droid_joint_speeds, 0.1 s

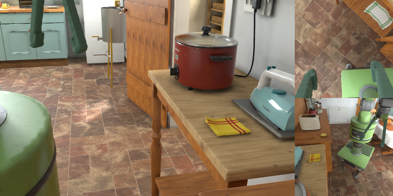R joints -29 17 116 0 47 24, 481 225 1118, 0 0 -100, 9 -100 0, 135. Torso joints 97. Camera -81 -431 1287, 78 50 -36, 54 -84 1

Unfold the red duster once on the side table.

[0.52, 0.13, -0.08, 0.04, -0.06, -0.92, 0.32, 0.000]
